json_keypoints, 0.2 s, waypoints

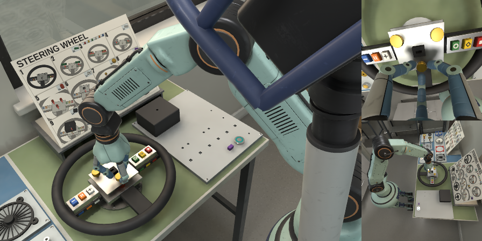R 456 197 95, 0 0 -100, -69 -72 0, 28, tips 0 -22 146, 19 11 147, -19 11 147. Base. Camera -84 494 823, 51 -53 -68, -75 -66 -5
{"arm": {"points": [456.0, 197.0, 215.3, 472.7, 213.9, 95.3, 439.9, 179.5, 95.3], "thumb": [0.0, -22.2, 146.5], "index": [18.8, 10.7, 146.6], "middle": [-18.8, 10.7, 146.6]}, "base": [0.0, 0.0, 0.000]}

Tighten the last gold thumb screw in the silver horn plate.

{"arm": {"points": [456.0, 196.9, 216.7, 468.0, 217.5, 96.7, 444.5, 175.9, 96.7], "thumb": [0.0, -22.3, 146.5], "index": [18.8, 10.9, 146.6], "middle": [-18.7, 10.2, 146.5]}, "base": [0.0, -0.1, 0.000]}
